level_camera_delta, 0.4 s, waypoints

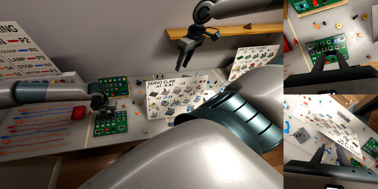R 236 362 465, 0 100 0, -84 0 -55, 50. L -206 596 260, 0 100 1, 100 0 4, 43. Base. Head -33 54. Camera 695, 0 81 59, 100 0 0

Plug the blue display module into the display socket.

R500501500500500500500 L564531443500489500490 B499500500 E502497
